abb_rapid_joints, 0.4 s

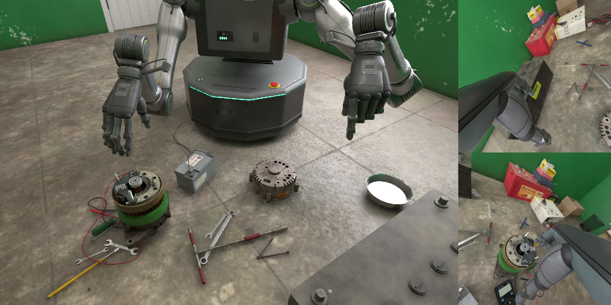R joints 43 5 110 2 -114 11, 687 -177 302, 0 0 -100, 100 2 0, 114, tips 18 -13 147, 25 124 148, 5 125 149, -15 125 145, -33 123 122. L joints 35 50 123 49 -110 36, 595 394 367, 0 0 -100, -100 -3 0, 65, tips 18 3 148, 18 -109 149, 8 -52 88, -12 -48 78, -25 -47 71. Torso joints 27. Camera 1265 258 761, -76 -21 -62, -25 97 -3
T_ROB_R: MoveAbsJ [43.1,5.0,109.8,2.3,-114.3,11.4], vmax, fine, tool0;
T_ROB_R: g_MoveTo 114.2;
T_ROB_R: Set_thumb [17.8,-12.7,147.0];
T_ROB_R: Set_index [25.1,124.1,148.4];
T_ROB_R: Set_middle [4.7,124.6,149.1];
T_ROB_R: Set_ring [-14.9,125.1,144.7];
T_ROB_R: Set_little [-33.4,123.0,122.4];
T_ROB_L: MoveAbsJ [34.8,49.8,123.5,49.2,-109.8,35.9], vmax, fine, tool0;
T_ROB_L: g_MoveTo 65.3;
T_ROB_L: Set_thumb [18.2,2.9,148.3];
T_ROB_L: Set_index [18.1,-108.5,149.4];
T_ROB_L: Set_middle [7.6,-51.9,88.4];
T_ROB_L: Set_ring [-11.9,-47.9,78.4];
T_ROB_L: Set_little [-25.2,-46.6,71.4];
Set_torso [26.8];

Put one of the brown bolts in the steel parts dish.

T_ROB_R: MoveAbsJ [42.0,11.9,110.1,13.6,-112.6,11.0], vmax, fine, tool0;
T_ROB_L: MoveAbsJ [37.0,36.3,118.7,31.4,-114.9,31.1], vmax, fine, tool0;
T_ROB_L: g_MoveTo 42.5;
T_ROB_L: Set_thumb [18.2,-13.1,144.2];
T_ROB_L: Set_index [18.6,-91.4,132.9];
T_ROB_L: Set_middle [7.5,-51.7,88.6];
T_ROB_L: Set_little [-24.8,-46.7,71.2];
